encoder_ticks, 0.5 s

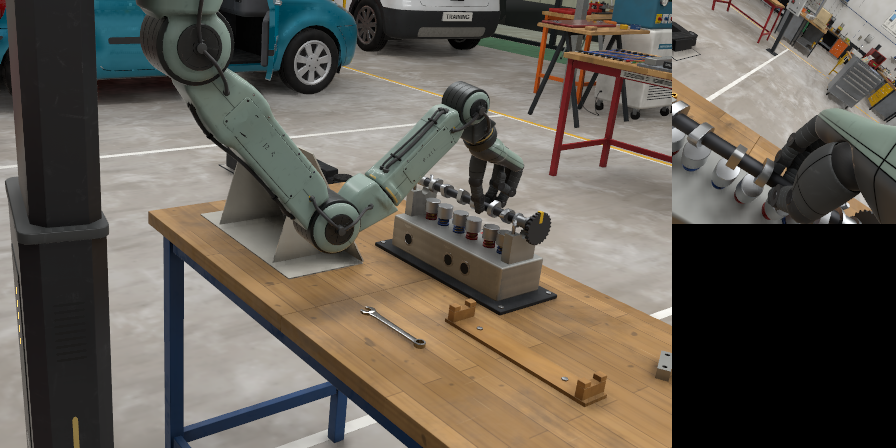R joints -3 34 98 6 -95 -3, 737 85 1030, 1 5 -100, 98 17 2, 11, tips 20 40 149, 31 70 150, 9 71 150, -13 52 67. Torso joints 656. Base. Camera -233 -1195 1549, 41 84 -35, 91 -42 7
2009,2435,3168,2121,971,2016,11,20,40,149,31,70,150,9,71,150,-13,52,67,656,0,0,2048

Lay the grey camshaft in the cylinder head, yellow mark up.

2015,2420,3171,2136,986,2018,0,26,80,130,27,48,140,7,52,141,-13,52,67,656,0,0,2048
